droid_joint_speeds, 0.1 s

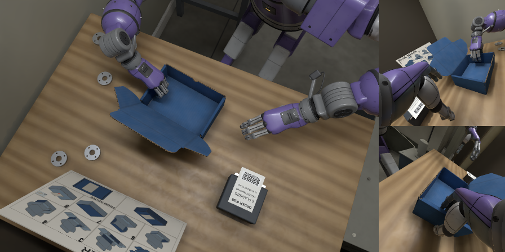R joints 70 45 -35 103 90 -89 -54, 456 -158 848, -1 -1 -100, -8 100 -1, 40, tips 15 19 124, 21 74 126, 4 74 126, -13 75 122. L joints 47 105 -27 142 81 -21 26, 397 201 965, 12 -29 -95, -84 49 -25, 89, tips 15 5 124, 21 -99 125, 4 -99 125, -13 -99 122. Torso joints 370. Base. Camera 724 207 1792, -23 -19 -96, -61 79 -1

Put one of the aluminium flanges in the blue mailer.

[0.21, 0.01, 0.07, 0.09, 0.15, -0.19, 0.22, 0.57, 0.000, 0.024, 0.000, 0.000, -0.011, 0.000, 0.002, -0.021, 0.000, 0.000, -0.023, 0.011, 0.00, 0.00, 0.00, 0.00, 0.00, 0.00, 0.00, 0.07, 0.000, 0.000, 0.000, 0.000, 0.000, 0.000, 0.000, 0.000, 0.000, 0.000, 0.000, 0.000, 0.000, 0.000, 0.000, 0.00]
